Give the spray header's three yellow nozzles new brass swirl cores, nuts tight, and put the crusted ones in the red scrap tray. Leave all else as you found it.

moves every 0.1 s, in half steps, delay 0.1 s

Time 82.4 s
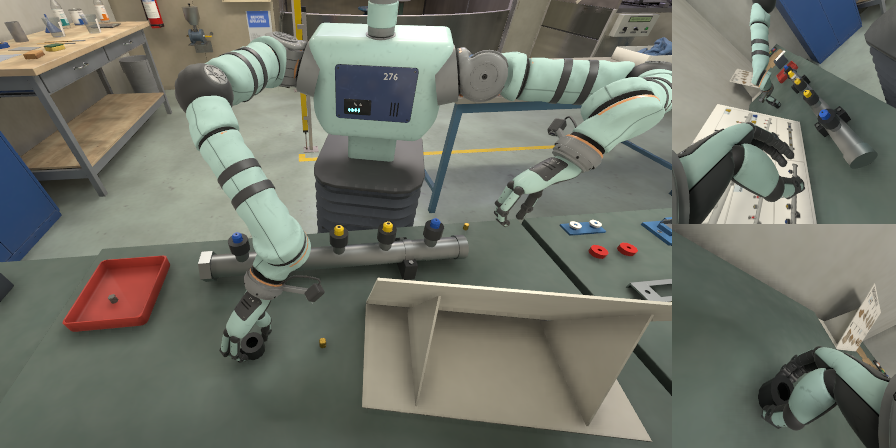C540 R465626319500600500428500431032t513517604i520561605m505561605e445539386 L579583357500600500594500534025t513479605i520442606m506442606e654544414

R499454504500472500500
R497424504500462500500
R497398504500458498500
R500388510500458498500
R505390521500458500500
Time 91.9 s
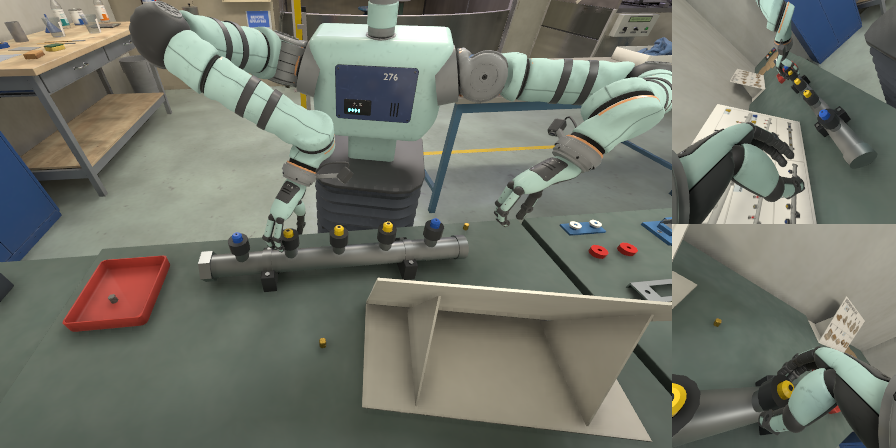C540 R478603364499600500455499410046t512510605i520569606m505569606e426520399 L579583357500600500594500534025t513479605i520442606m506442606e654544414

R497498504500438498500
hold
hold
hold
hold
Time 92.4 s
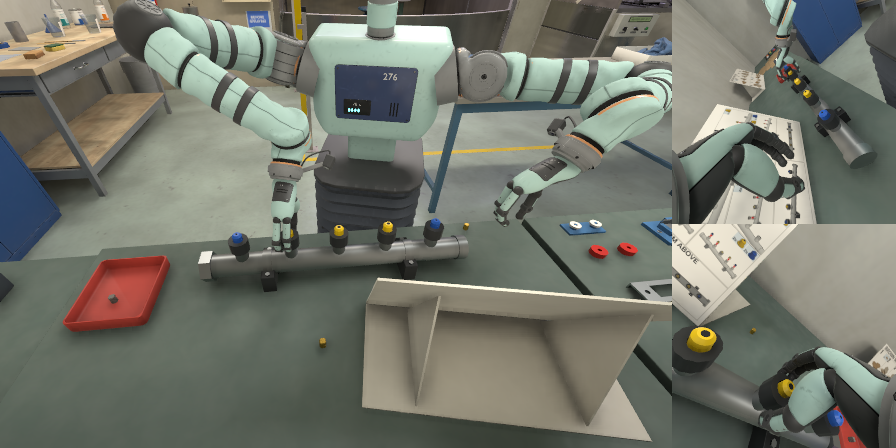C540 R478603364500600500482500402046t512510605i520569606m505569606e420521404 L579583357500600500594500534025t513479605i520442606m506442606e654544414

Rt500503500i500497500m500497500
R498496502500502500500t500508500i500492500m500491500
R498498502500504500500t500506500i500494500m500493500
R500498502500512500500t501513498i499494499m500494498
R500498502500546500500t503528491i499487496m500487495
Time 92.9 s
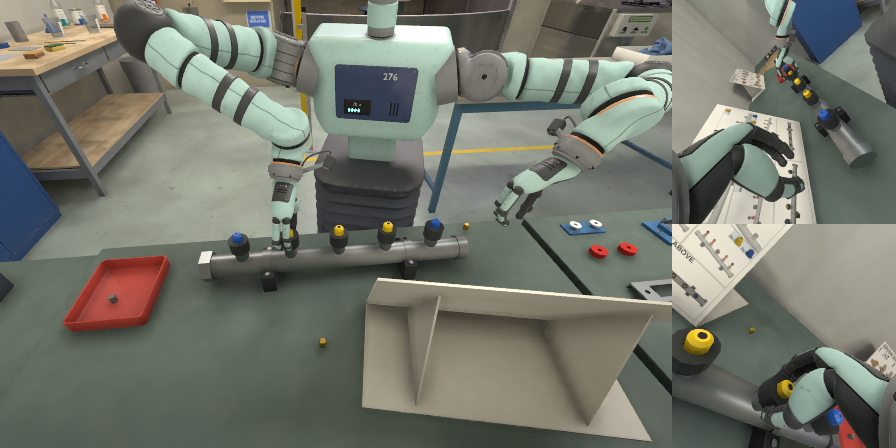C540 R477603364500600500477500403034t512516604i520563606m505563606e421521403 L579583357500600500594500534025t513479605i520442606m506442606e654544414

R500498502500582500500t505541481i498478493m499480491
R500496500500602500500t506543478i498477493m499479491
R500496500500610500500t506544477i497476492m499478491
R500496500500612500500
R498496500500612502500e545530471
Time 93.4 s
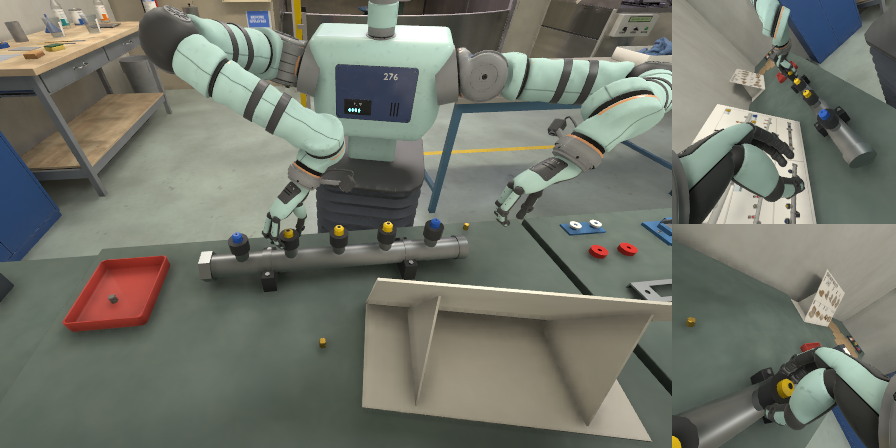C540 R478603364501600501409501459028t510519604i521560605m503560604e437523392 L579583358500600500594500534025t513479605i520442606m506442606e654544414

R498498502500610502500t509541479i496478493m501481492
R498498502498610500500t509538482i497480494m502483493
R496498501498610500500t509535485i497482495m502484494
R496498501500610500500t508532487i497483495m501486495e497550493
R496498501500612500500t508530489i496485496m500487496
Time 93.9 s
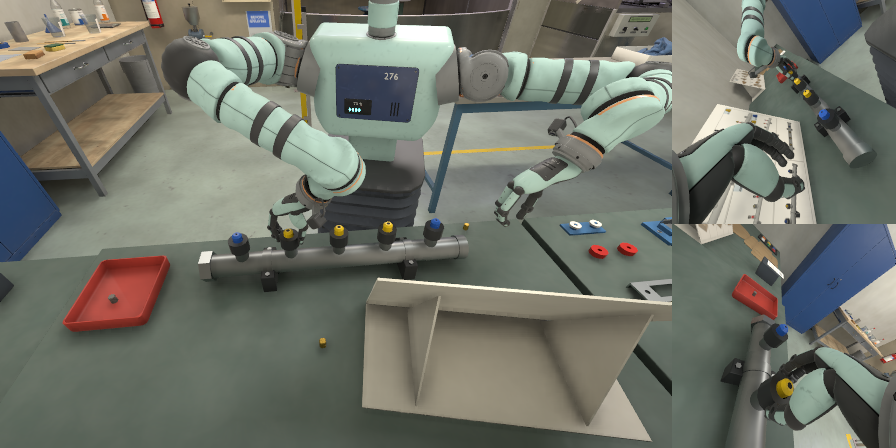C540 R478603364500600500418500558029t510519604i521561605m505560605e441534388 L579583358500600500594500534025t513479605i520442606m506442606e654544414

R496498501500612500500t507528490i497486496m500488496
R496498501500610500500t506527490m500489496
R493498503498610500500t506527491e454578523
R493498503498612500500
R495498505500612498500t505529490i497485496m501488496
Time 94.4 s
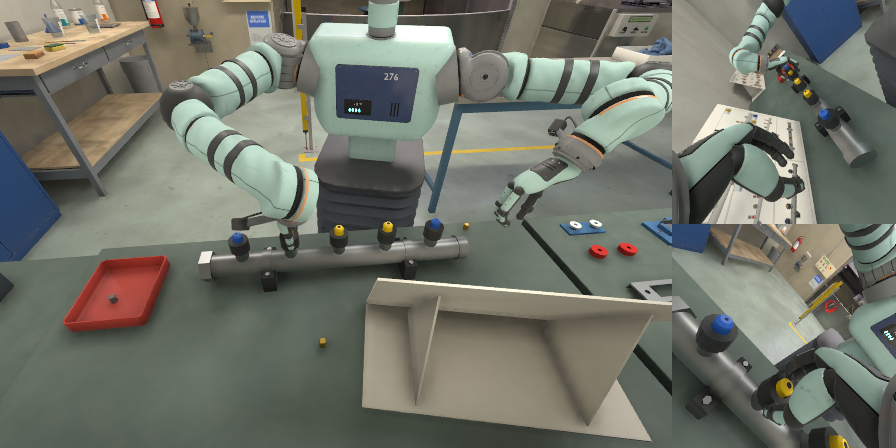C540 R478603363499600499509501600029t512518604i521561605m504560605e431553393 L579583357500600500594500534025t513479605i520442606m506442606e654544414

R495498505500612498500t506530489i497484496
R495498505500612498500t506533487i497484495m501487495e458600560
R495498505500612498500t506534486i498483495
R497498506500612498500t506535486m500486495
R497498508500612498500t506536485i498482495e488590571
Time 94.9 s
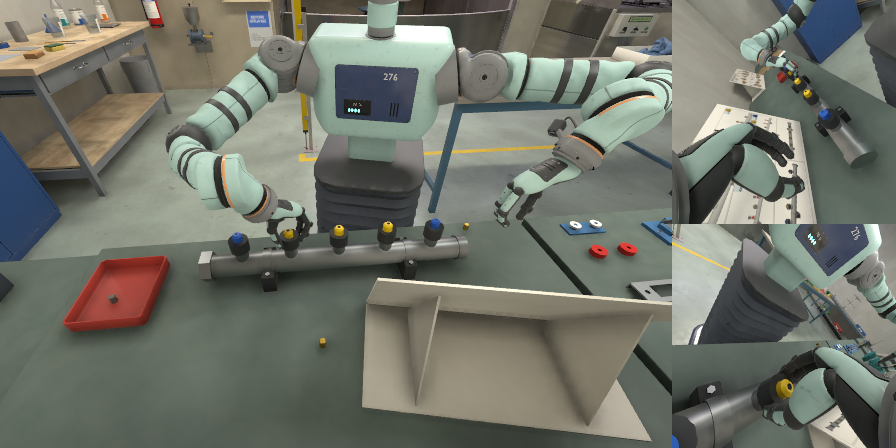C540 R478603363499600499591501542029t512518604i521560605m505559605e420578409 L579583357500600500594500534025t513479605i520442606m506442606e654544414

R497498508500610498500e499586569
R499498506500610498500t508534486i497483495e507576564
R501498506500604498500
R501496506500566498500t508532487m501487495
Ri497483495
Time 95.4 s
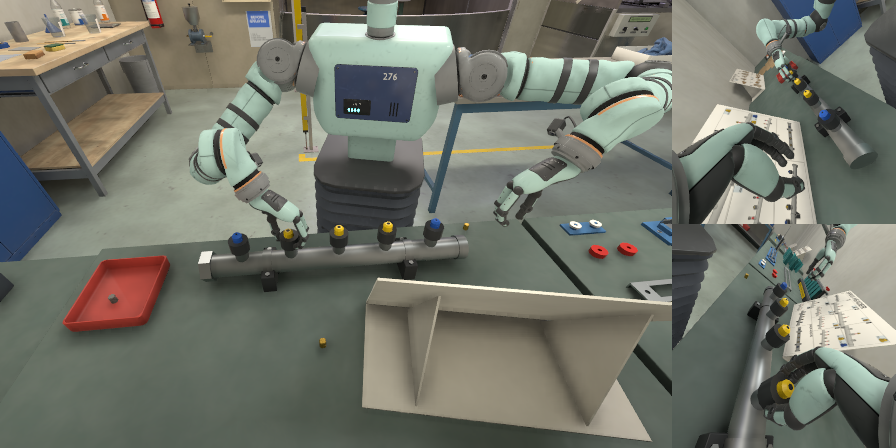C540 R477603363500600500589500455029t511519604i521561605m504560605e421595424 L579583357500600500594500534025t513479605i520442606m506442606e654544414

R501496506500504500500t508531488
hold
Rt506524492i498487497m500490497
R501496506500498500500t501509498i500496499m500496499
Rt499500500i501500500m499500500
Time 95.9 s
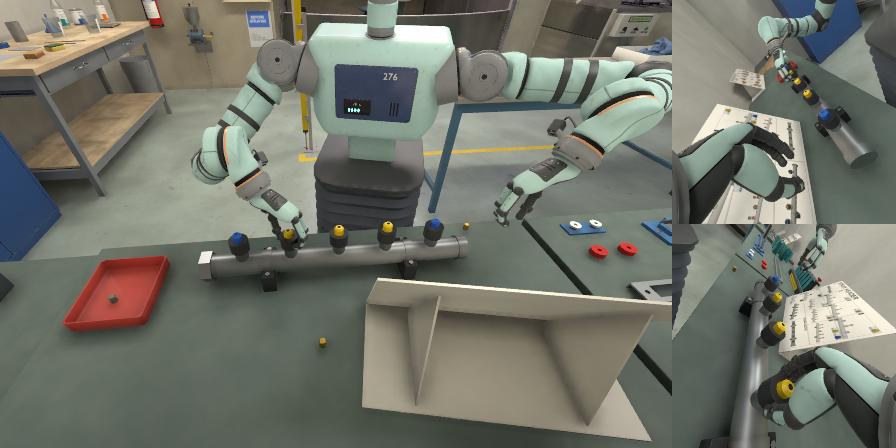C540 R477603363500600500589500454030t512518604i520561605m505561605e421596424 L579583357500600500594500534025t513479605i520442606m506442606e654544414

R501496506500496500500t499499500i500501500m500501500
R501498504500488500500t500499500i500502500m500501500
R499498504500454500500t500498500i500502500m501502500
R500498502500418500500t501494500i500506500m500505500
R500498500500398500500t501491500i500507500m501509500e496436440
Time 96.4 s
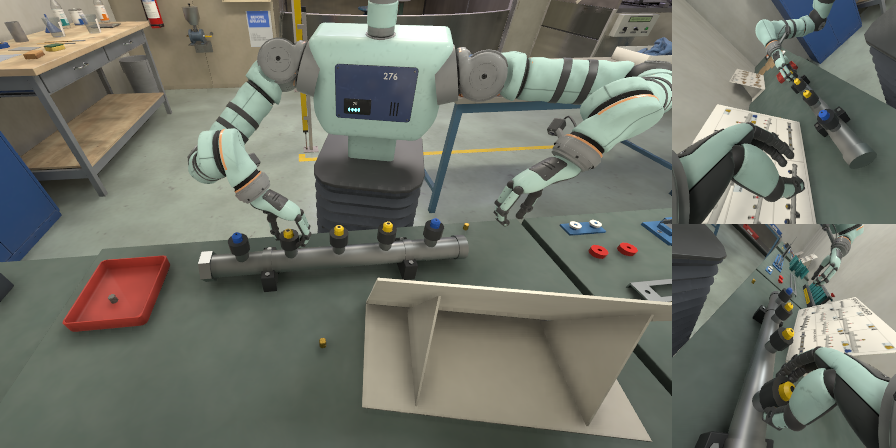C540 R478603364500600500599500487037t511514604i520565605m505564605e420590419 L579583358500600500594500534025t513479605i520442606m506442606e654544414

R498498500500392500500t501494500i500505500
R498496502500390500500t501498500i500501500m501502500
R500494502500390500500
R500494502500392500500t501501500
R500496502498392500500e543412436
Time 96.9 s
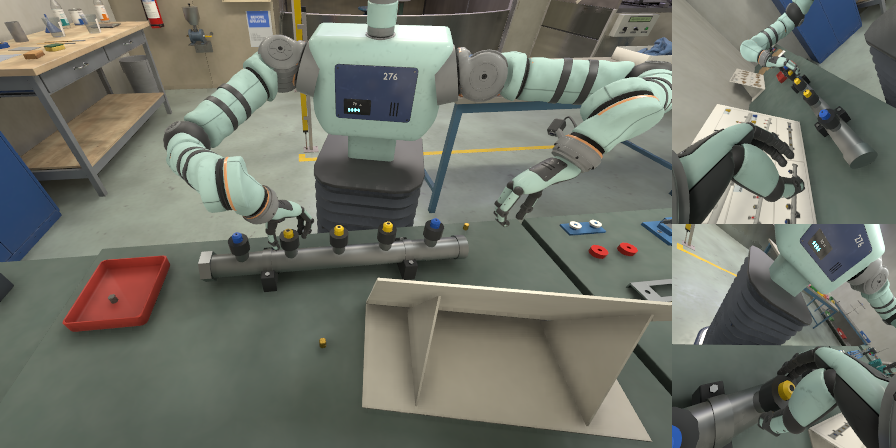C540 R478603364500600501562500579047t512509604i520569605m506569605e423566401 L579583357500600500594500534025t513479605i520442606m506442606e654544414

R500496502498390500500
R500496502500390502500
R499496504500390502500
R499498504498390500500
R499498504498390500500
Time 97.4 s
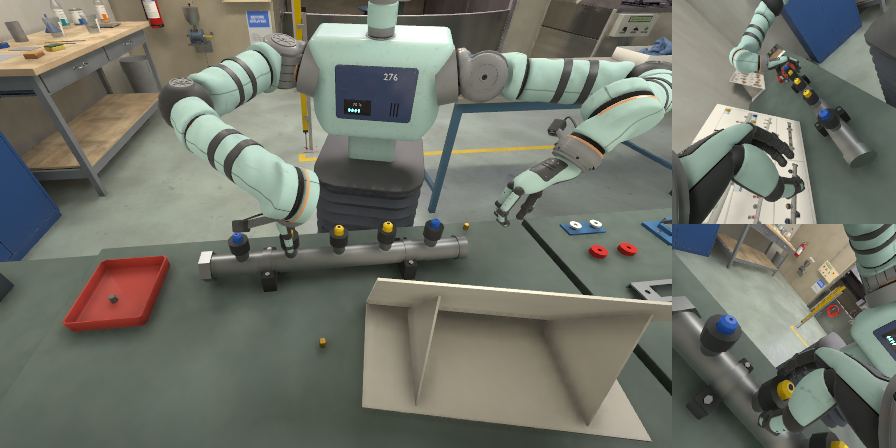C540 R478603364500600500464500593047t513510604i520569605m506569605e436543389 L579583357500600500594500534025t513479605i520442606m506442606e654544414

R497496504500390502500e536442490
R498496502500390502500
R500498502500390500500
R499498504500390500500
R499496504500390500500e486466512
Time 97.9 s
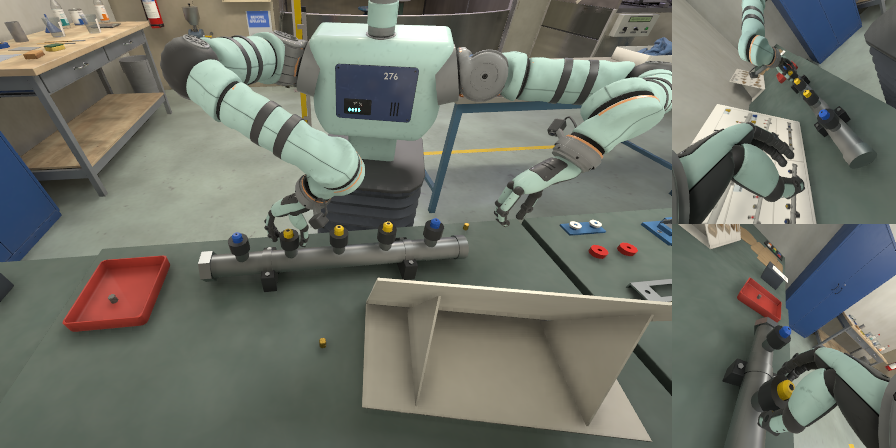C540 R478603364500600500401500514047t513510604i520569605m506569605e442528389 L579583357500600500594500534025t513479605i520442606m506442606e654544414

R500496502500392500500
R498498502500392500500
R497498504500392500500
R499496504500392498500
R500496502500392498500e425496548
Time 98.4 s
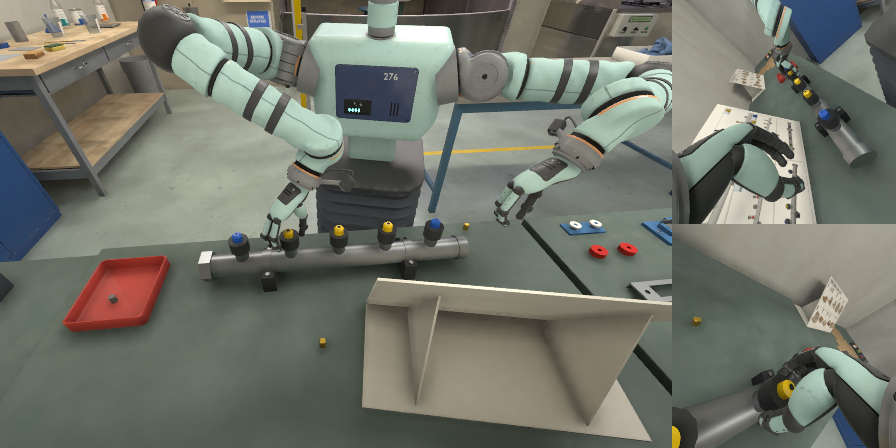C540 R478603364499600501438500422047t513510604i520569605m506569605e430521396 L579583357500600500594500534025t513479605i520442606m506442606e654544414

R498498502500392498500
R498498502500392498500
R498496502498400498500
R496498501498438498500
hold
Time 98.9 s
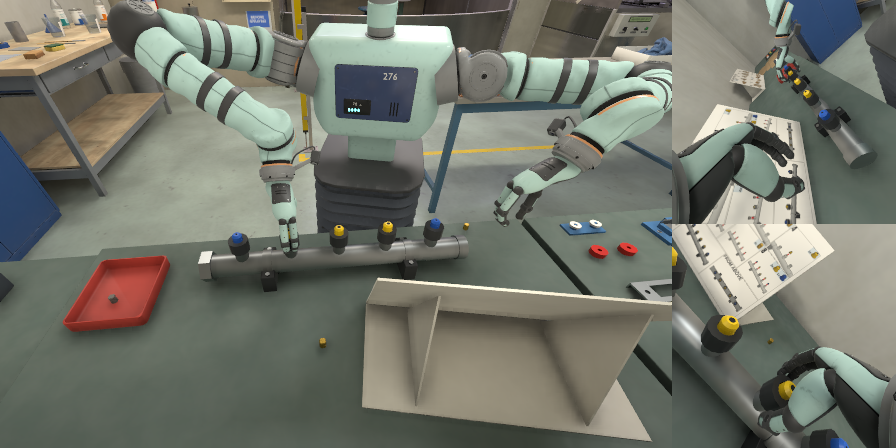C540 R478603364499600500522500402047t513510604i520569605m506569605e413521410 L579583358500600500594500534025t513479605i520442606m506442606e654544414

hold
R500496500500502498500
R500496502t500503500i500497500m500497500
Rt500508500i500491500m500491500
R498498502500502500500t500512500i500488500m500488500
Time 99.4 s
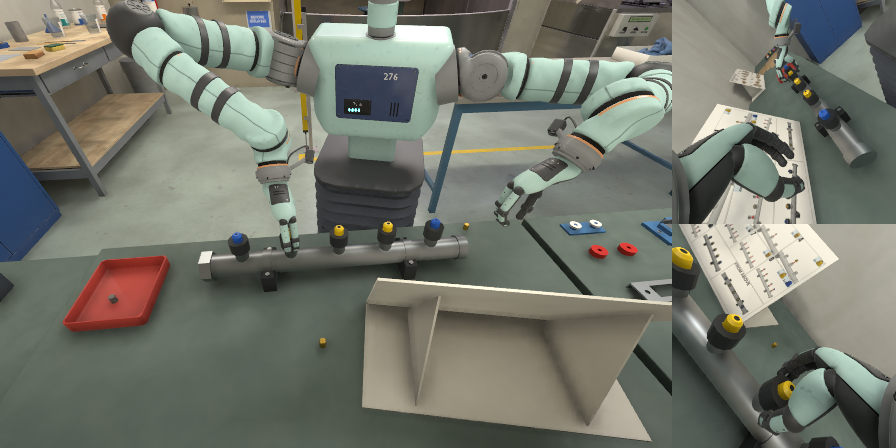C540 R478603364500600500523500403041t513512604i520566605m506566605e412522411 L579583357500600500594500534025t513479605i520442606m506442606e654544414

R498498502500504500500t501512499i499495500m500495499
R499498504500512500500t502525493i498489497m499489496
R499498504500546500500t505539482i497481493m499482491
R500498502500584500500t506542478i497477492m499479490
R500498500500602500500t506543477i497474491m499476490
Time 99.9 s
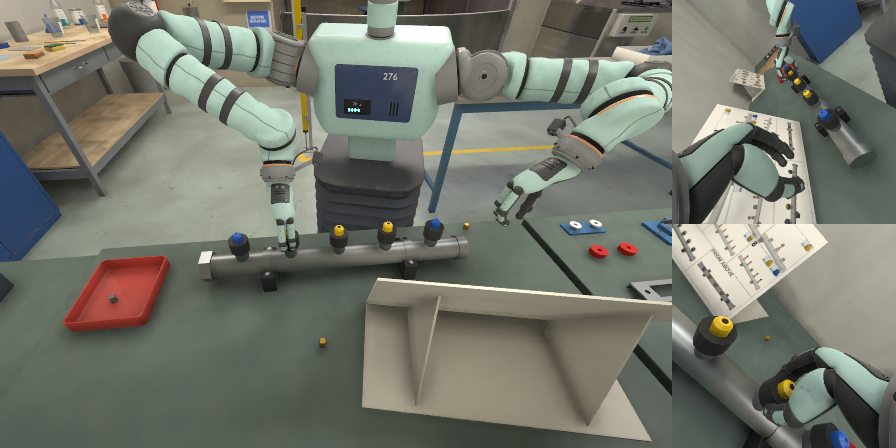C540 R478603364500600500488500401029t513520604i520562605m505561605e418522405 L579583358500600500594500534025t513479605i520442606m506442606e654544414

R500498500500608500500
R500498500500612500500
R498498502500612502500t506541478i497475492m500479491
R498498502500612502500t505539481i498478493m501481492
R498498502500612500500t504536484i498480494m501483493
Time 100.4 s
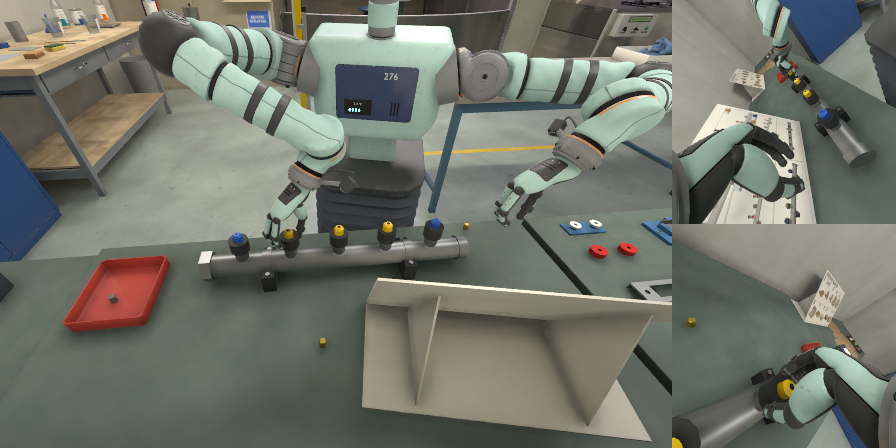C540 R478603364500600500409500460029t512519604i520561605m504559605e437525392 L579583357500600500594500534025t513479605i520442606m506442606e654544414

R498498502500610500500t503533487i498482495m501485495
R498498502500610500500t504531488i497484495m500486495
R497498504500610500500t504528490i498485496m500487495
R497498504500608500500t504527491i498486497m500488496e497552493
R497498504500608500500t503526491
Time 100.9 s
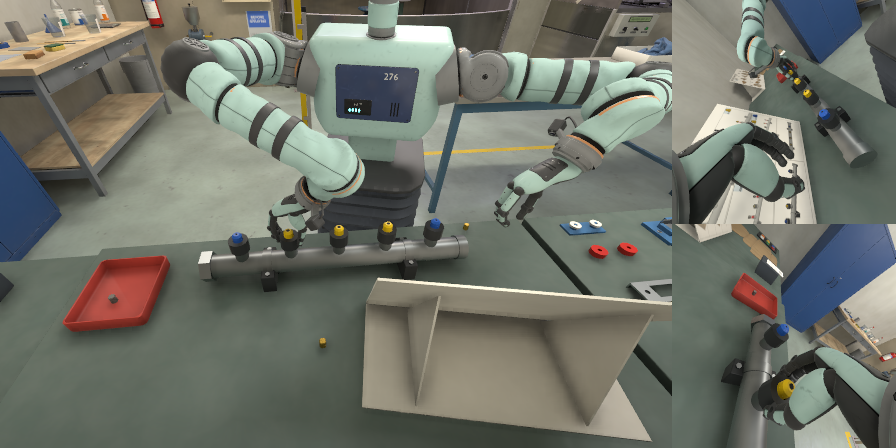C540 R478603364500600500419500559030t512518604i520561605m505560605e441535388 L579583357500600500594500534025t513479605i520442606m506442606e654544414

R497498504500610500500
R497498504500610500500t503525492i498487497m500489496
R497500504498608500500t504526492
R499500504498608500500t504528490i498485496m500488495e450586532
R499498504500610498500t504529490m500487496
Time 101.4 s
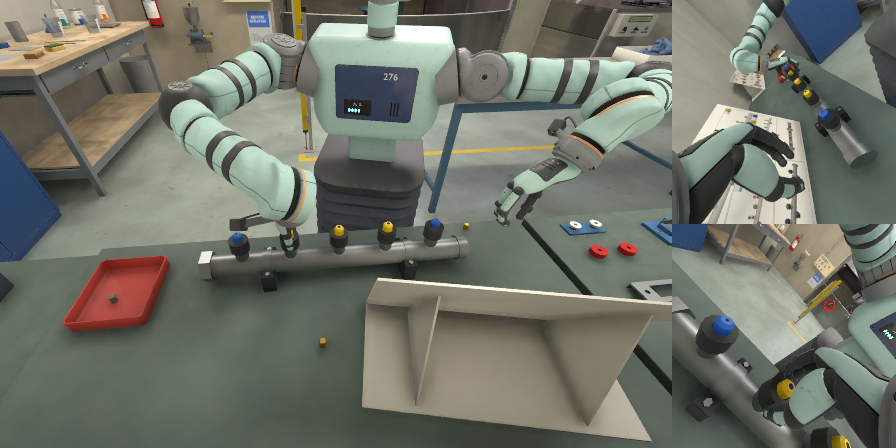C540 R478603364499600500510500600030t512518604i520560605m505560605e430553393 L579583357500600500594500534025t513479605i520442606m506442606e654544414

R497498504500610498500t504531489m500487496
R499498504498610500500t504533488i498484495m499486495e459598560
R499498504498610500500t505532488
R499498504498610498500
R499498504498610498500t505531489m500487495e490592571
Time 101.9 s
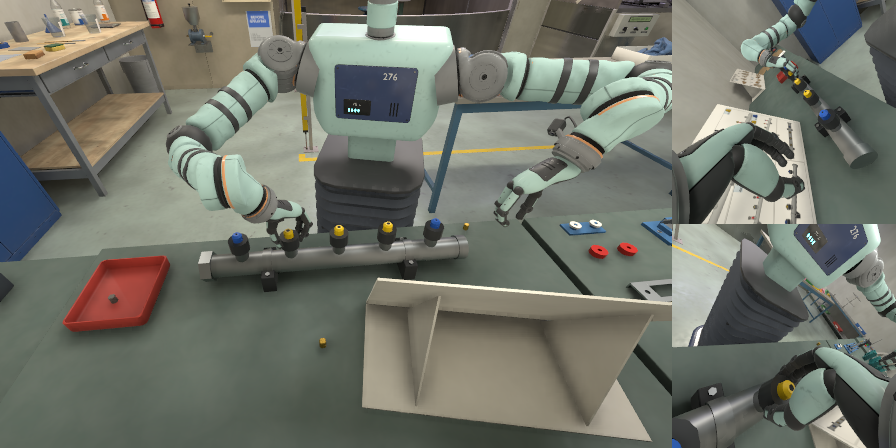C540 R478604364499600501591500542029t511518604i520560605m504560605e420579409 L579583357500600500594500534025t513479605i520442606m506442606e654544414

R500498502498610500500
R500498502498610500500t506532488m500486495
R500498502498602500500
R500496502496564497500
R500496502496522499500
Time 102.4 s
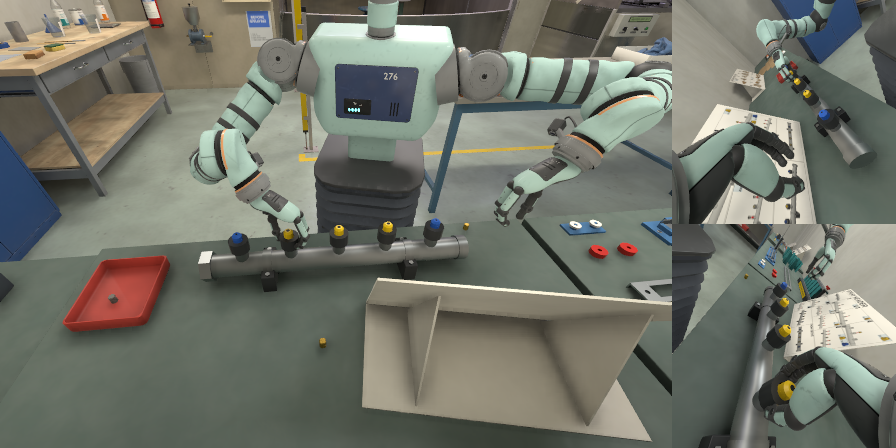C540 R478604364500600501589500455029t510518604i520560605m505560605e421596424 L579583358500600500594500534025t513479605i520442606m506442606e654544414

Rt507533487i498483495m500485494
hold
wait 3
R501496504
hold
hold
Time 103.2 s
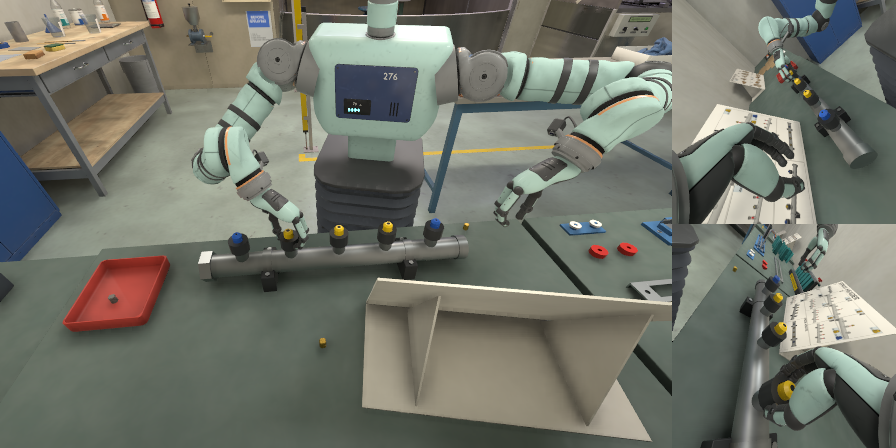C540 R478604364500600500589500454029t511518604i520560605m505560605e421596424 L579583357500600500594500534025t513479605i520442606m506442606e654544414

R502496502500498500500t503517496i499491498m500492498
Rt500499500i500499500m500499500
R501496504500498500500i500501500m500501500
R499496504500490500500t500499500i500502500m500502500
R500496502500454500500t500499500i500502500m500502500
R500498502500418500500t500498500i500503500m500503500
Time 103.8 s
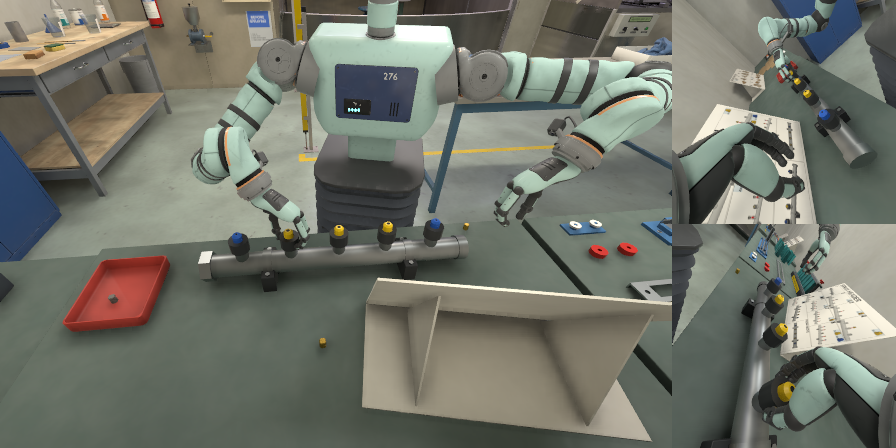C540 R478604364500600500592500462034t511515604i520562605m504562605e420593422 L579583358500600500594500534025t513479605i520442606m506442606e654544414

R500498502500400500500t501492500i500508500m500509500
R498498500500394500500i500506500m501506500
R498496500500394500500t502495500e512420431
R500496502500394500500t501499500
R500496502500394500500t501502500
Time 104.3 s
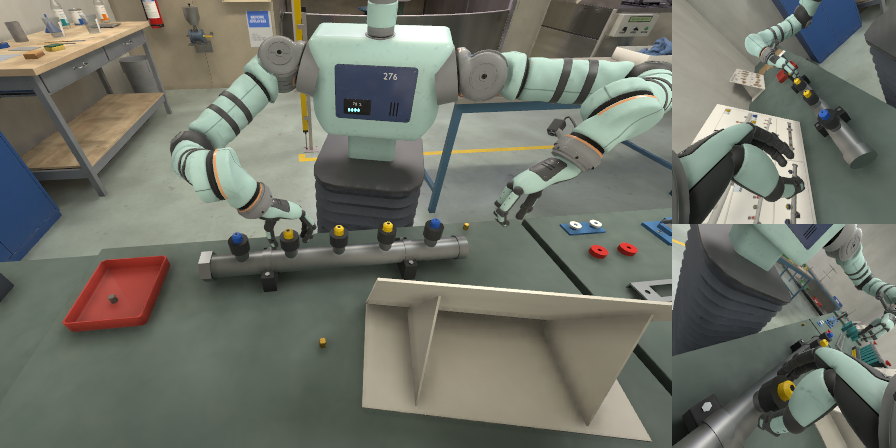C540 R478604364500600500584500554048t512508604i520569605m505569605e421573405 L579583357500600500594500534025t513479605i520442606m506442606e654544414

R500494502500392500500
R500494502498392500500
R500496502498394500500
R499498504500394500500
R497498504500392502500e554430470
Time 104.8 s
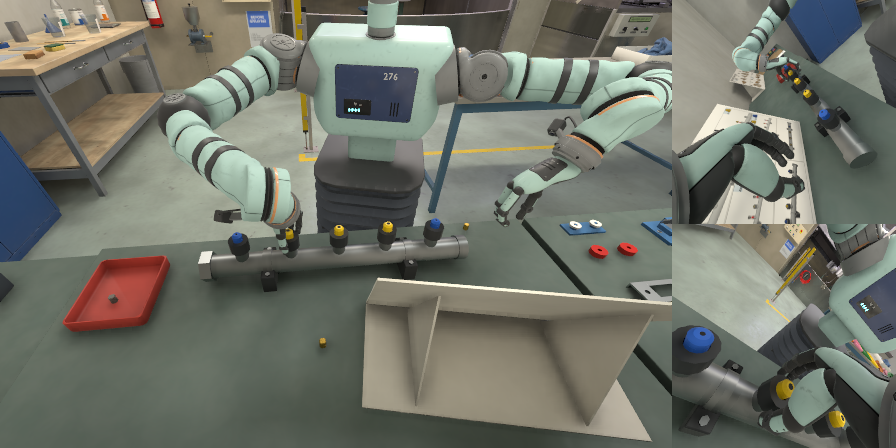C540 R478604364501600500499500600047t513510604i520569605m505569605e433548391 L579583357500600500594500534025t513479605i520442606m506442606e654544414

R497496504498392502500
R499496504500392500500
R500498502500392500500
R500498502500392500500
R499496504500394500500e503460505
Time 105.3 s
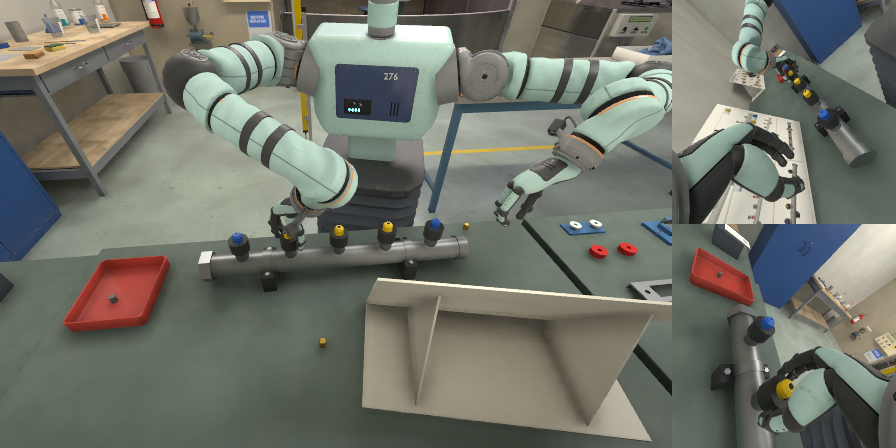C540 R478604364500600500414500551047t513510604i520569605m505569605e442532388 L579583357500600500594500534025t513479605i520442606m506442606e654544414

R499496504500394500500
R500498502500394500500
R500498502500394500500
R497496504498394500500e453480527
R497496504498394500500
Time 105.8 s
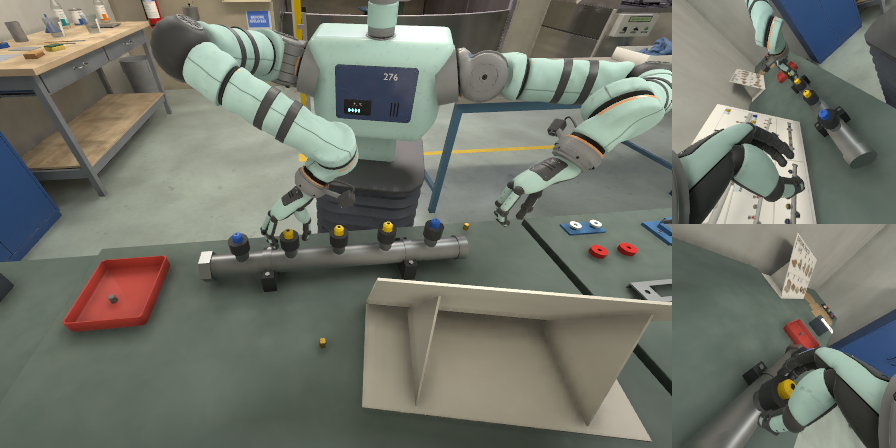C540 R478604364500600500412500453047t513510604i520569605m505569605e435523393 L579583357500600500594500534025t513479605i520442606m506442606e654544414

R497498504500396498500
R499498504500402498500
R500498502500440500500
R498498502500480500500
hold
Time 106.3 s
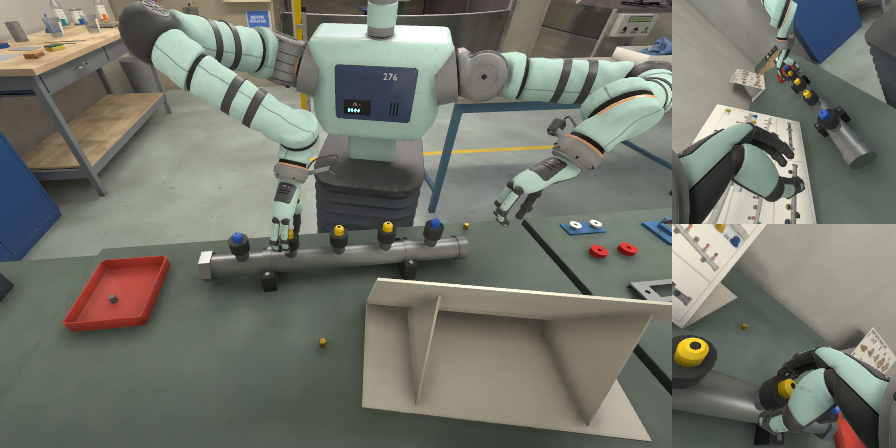C540 R478604364499600500470500405047t513510604i520569605m505569605e423521401 L579583358500600500594500534025t513479605i520442606m506442606e654544414

hold
hold
R498496502
Rt500506500i500494500m500494500
R500498502500502498500t500511500i500489500m500488500
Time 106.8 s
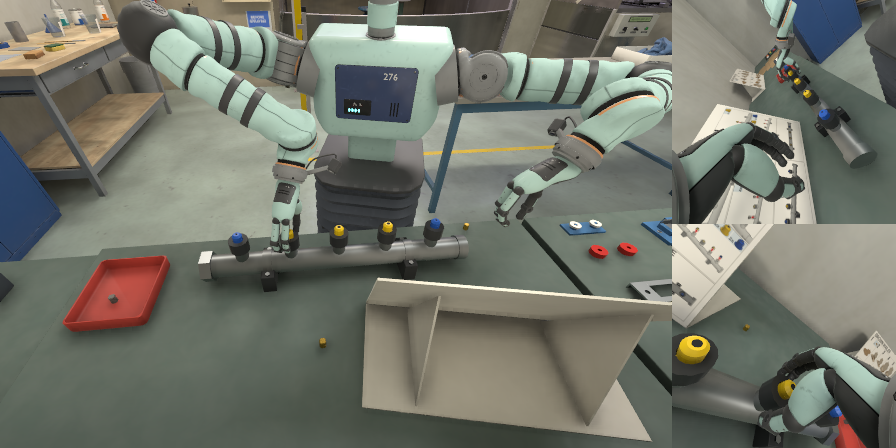C540 R478603364500600500470500405045t513511605i520568605m505568606e423521402 L579583357500600500594500534025t513479605i520442606m506442606e654544414

R500498502500504498500t500512500i500488500m500488500
R498498502500504500500t500511500i500487500m500493500
R499498504500526500500t500504499i499497499m500496498
R499498504500566500500t501517495i498492497m500490496
R499498504500596500500t504529489i497486495m499484493
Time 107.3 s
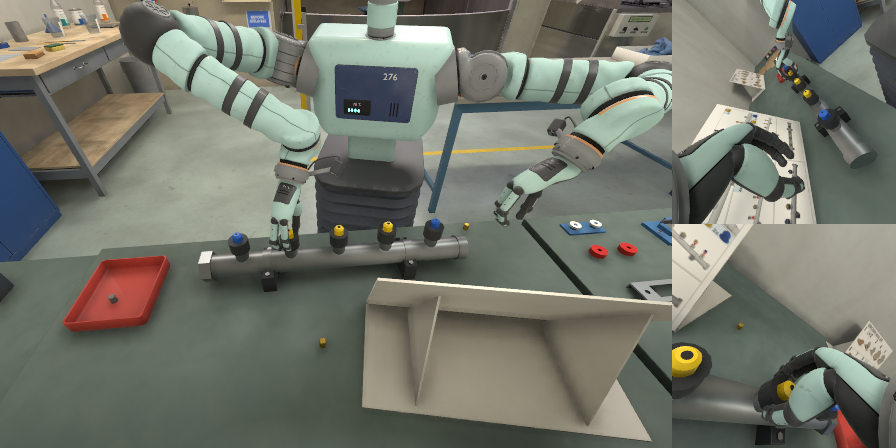C540 R478603363501600500448501415031t512517605i521561606m506562606e427521398 L579583358500600500594500534025t513479605i520442606m506442606e654544414

R499498504500608502500t504533487i497483495m499483493
R499498504500610502500t504533487i497482495m499482493
R497496504500610500500
R497496504500612500500e530540479
R497498504500610500500
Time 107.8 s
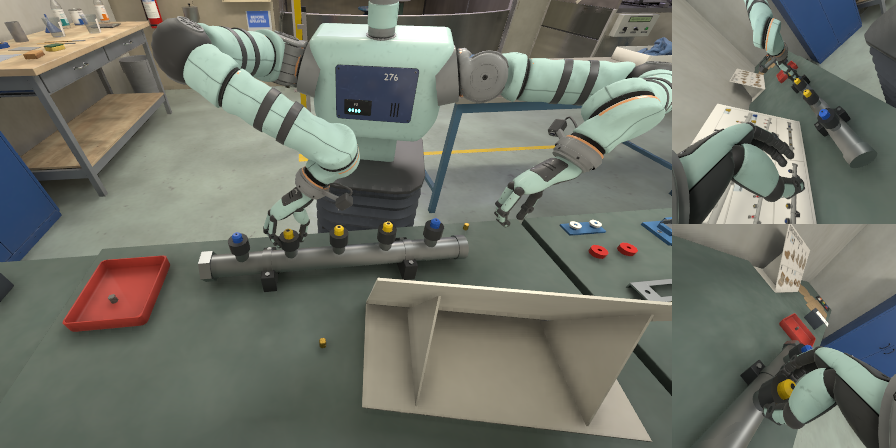C540 R478604363500600500400500502029t513519604i521560605m505561605e441528389 L579583357500600500594500534025t513479605i520442606m506442606e654544414

R499498504500608500500
R499496504500608500500
R499498504500608500500
R499498504500608500500e473564506
R497498506500608500500
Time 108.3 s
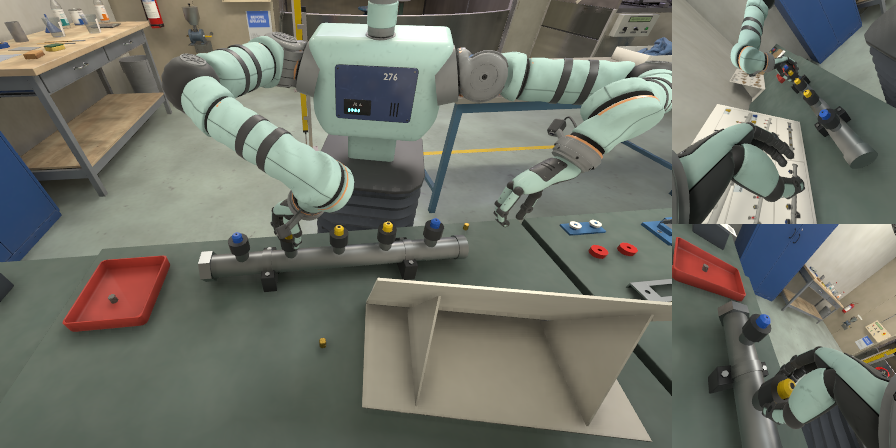C540 R478604363500600500451500587029t514519604i521561605m505560605e438541389 L579583357500600500594500534025t513479605i520442606m506442606e654544414

R497498506498608500500
R499498506498608500500
R497498506500610500500
R497498506500610498500e453596553
R499498506498608498500
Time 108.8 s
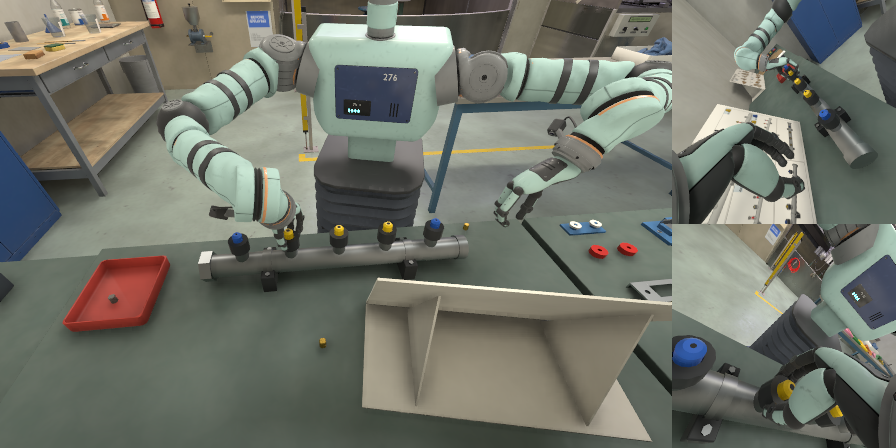C540 R477604364500600501550500587029t512518604i521559605m505560605e425563399 L579583357500600500594500534025t513479605i520442606m506442606e654544414

R501498506498608500500
R503496505498610500500e477594567
R504496503498610498500
R504496501498612498500t515533488m499483494
R502496500498588500500t519533488
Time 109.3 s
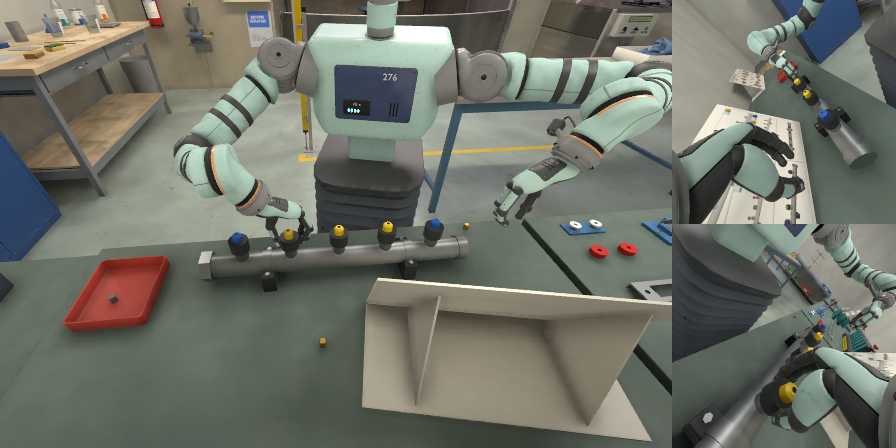C540 R478604364500600501600500502026t499520602i521557605m505560605e419587417 L579583357500600500594500534025t513479605i520442606m506442606e654544414

R500494502498542500500t522532488
Rt524532488i496485495
Rt525531487i497484494
hold
Rt514516497i498491498m500492498
R498494510498502502500t499500500i500499500m500499500
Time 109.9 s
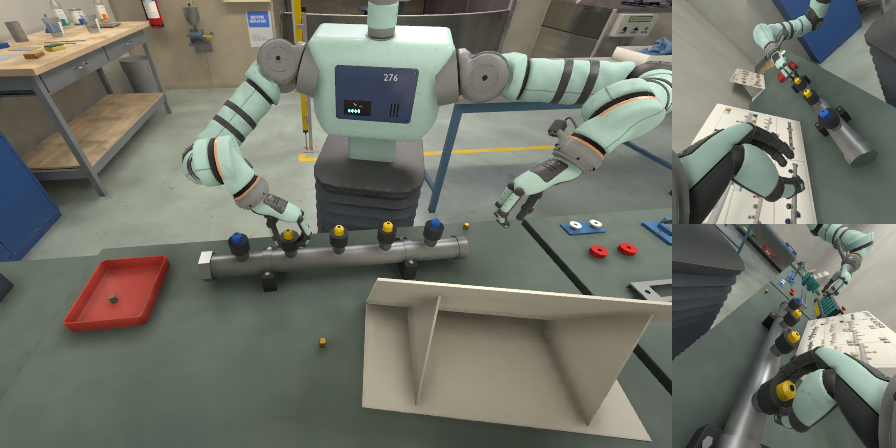C540 R478604363501600501599500484024t499522602i521558605m505559605e419590420 L579583357500600500594500534025t513479605i520442606m506442606e654544414

Rt499499500i500501500m500501500
R499494508498502502500t501498500i500501500m500501500
Rt502498500i500502500m500501499
Rt502498500i500502500m500501499
Rt508491501i499509500m500507499
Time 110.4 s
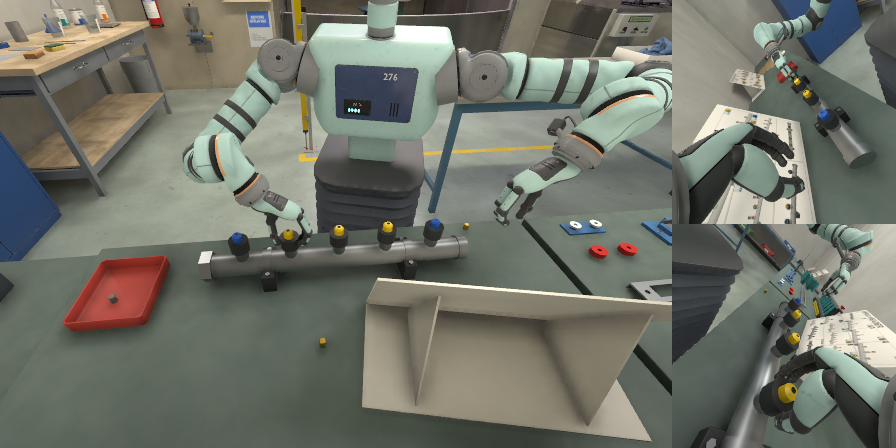C540 R478604364500600501598500482031t497518602i521560605m505562606e419590420 L579583358500600500594500534025t513479605i520442606m506442606e654544414

R500498500498502500500t513487502i499510500m500512499
R500490502498504500500t512491502i499508500m500510500
R500480502500504500500t508496501m500503500e505498495
R500458502500506500500t504500501e504488487
R502430502500510500500m500497500e498474475
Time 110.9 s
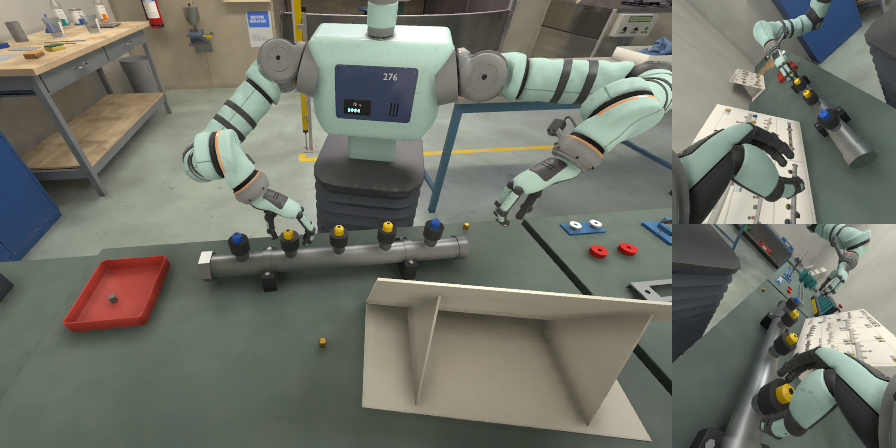C540 R478601364500600501598500480051t510507604i520570605m505572605e419589419 L579583358500600500594500534025t513479605i520442606m506442606e654544414

R517420505500510500500e504468464
R545426508500510500500t501501500e522472453
R576448509500512500500
R596478510500512500500
R589516511498510500500
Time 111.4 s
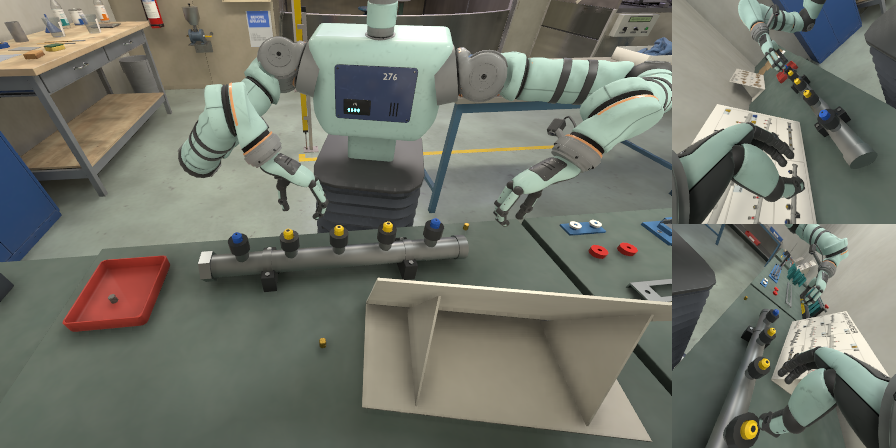C540 R490584365500600501595501469049t512509604i520570605m505570605e427584407 L579583357500600500594500534025t513479605i520442606m506442606e654544414

R565556509498510500500
R537572508500510498500e514540525
R511568506498512498500e499536532
R499554504498512498500
R497538504500510498500
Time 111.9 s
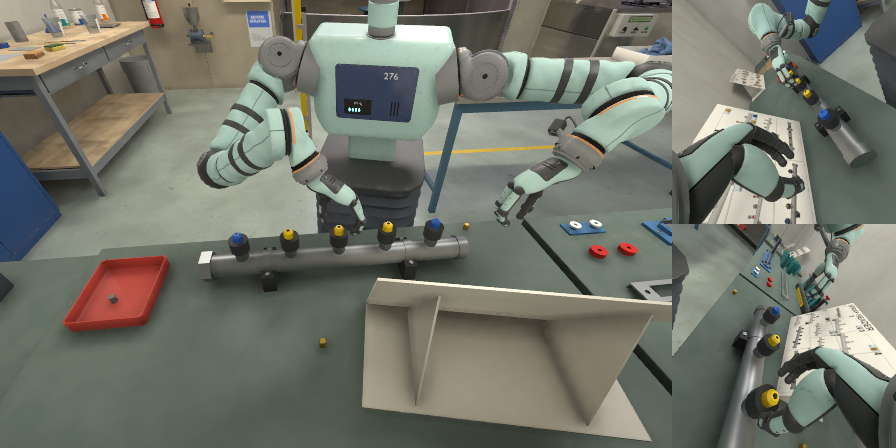C540 R503599367500600500591500459049t512509604i520570605m505570605e431593412 L579583358500600500594500534025t513479605i520442606m506442606e654544414

R498522502500508500500
hold
hold
hold
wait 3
R498498502
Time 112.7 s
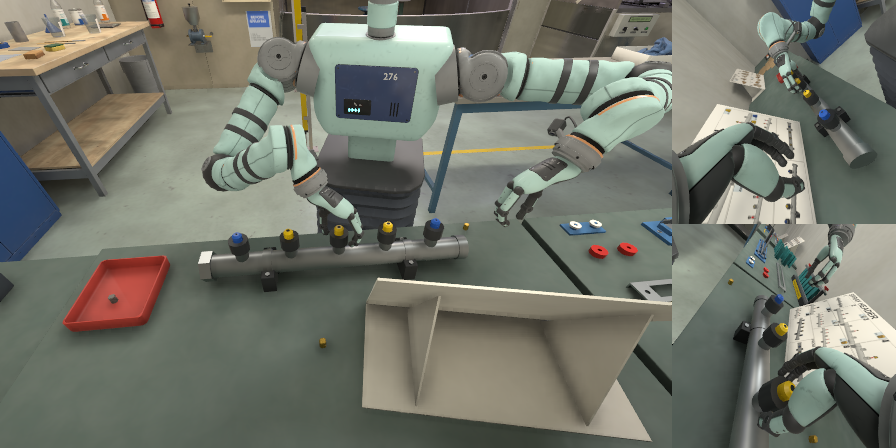C540 R502604366500600500589500455049t512509604i520570605m505570605e431595414 L579583357500600500594500534025t513479605i520442606m506442606e654544414

hold
R498498502
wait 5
Rt500506500i500494500m500495500
R500498502500498500500t500511500i500489500m500489500
R500498502500496500500t500512500i500488500m500488500
R498496502500490500500t501504500i500498500m500498500
R498496502500454500500t502518496i499494499m500495498
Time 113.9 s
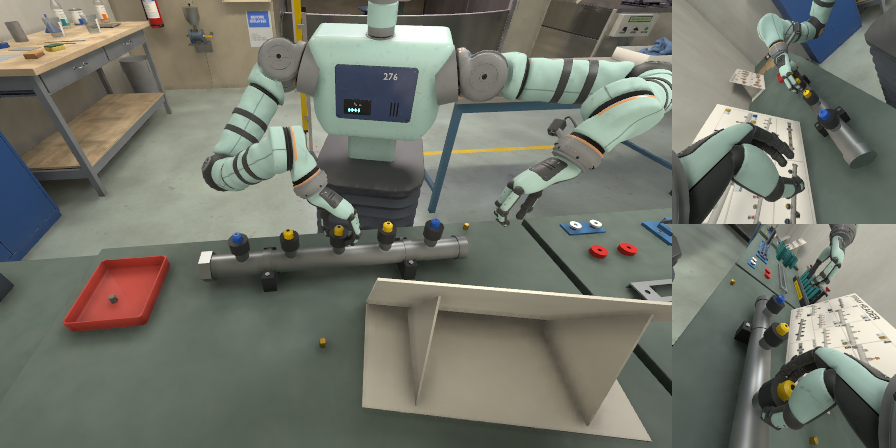C540 R502604366500600500591500459033t513516605i520561606m505561605e431595414 L579583358500600500594500534025t513479605i520442606m506442606e654544414

R500498502500416500500t503534487i498485495m500486494
R500498502500398500500t504544478i497478492m500480491
R500496502500392500500
R502496502500390500500t504544477i498475492m499478491e525424437
R502496502500390500500
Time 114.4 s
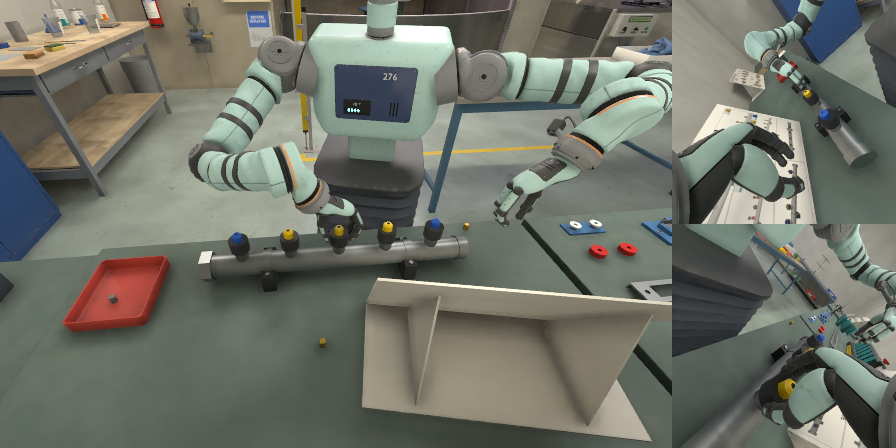C540 R502604366500600500588500548029t514519604i520561605m505561604e433579400 L579583357500600500594500534025t513479605i520442606m506442606e654544414

R501496504500390500500
R502496502500390500500t503541480i496479493m501480492
R502496502500390502500t502536484i495483495m502483494
R502496502500390502500t500531488i495486496m502486495
R501496504500390502500t500528490i496487496m501487495
